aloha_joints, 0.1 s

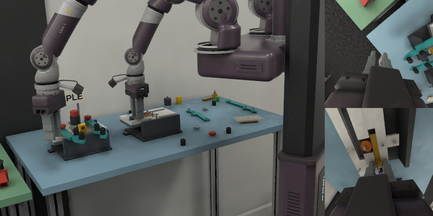R joints -30 64 19 68 0 29 147, 465 48 78, 0 0 -100, -89 45 0, 26. L joints 37 55 18 71 -1 34 -20, 444 480 141, 1 1 -100, 28 -96 -1, 21. Torso joints 903. Base. Camera -457 1250 527, 54 -80 -27, -84 -55 -5
[0.646, 0.964, 0.322, 1.243, -0.010, 0.598, -0.357, 0.22, -0.529, 1.108, 0.338, 1.188, -0.006, 0.503, 2.574, 0.28, 0.903, 0.000, 0.000, 0.000]

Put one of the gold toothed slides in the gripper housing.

[0.646, 0.965, 0.322, 1.243, -0.010, 0.598, -0.357, 0.22, -0.530, 1.098, 0.338, 1.195, -0.008, 0.507, 2.575, 0.26, 0.903, 0.000, 0.000, 0.000]
